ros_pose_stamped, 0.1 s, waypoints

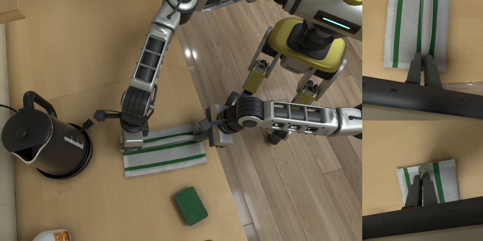R 659 -366 967, 39 -8 -92, -73 -64 -25, 5. L 525 -197 968, 30 -46 -84, -84 -54 0, 8. Camera 743 -134 1706, -30 -17 -94, -48 88 0
right_pose: {position: {x: 0.6586, y: -0.3663, z: 0.9673}, orientation: {x: -0.884, y: 0.421, z: -0.197, w: 0.047}}
right_gripper: {position: 0.0046}
left_pose: {position: {x: 0.5250, y: -0.1974, z: 0.9685}, orientation: {x: 0.841, y: -0.459, z: 0.251, w: 0.138}}
left_gripper: {position: 0.0078}

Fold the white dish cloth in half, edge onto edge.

right_pose: {position: {x: 0.6752, y: -0.3538, z: 0.9408}, orientation: {x: -0.883, y: 0.421, z: -0.201, w: 0.048}}
right_gripper: {position: 0.0000}
left_pose: {position: {x: 0.5408, y: -0.1829, z: 0.9414}, orientation: {x: 0.843, y: -0.454, z: 0.254, w: 0.138}}
left_gripper: {position: 0.0059}
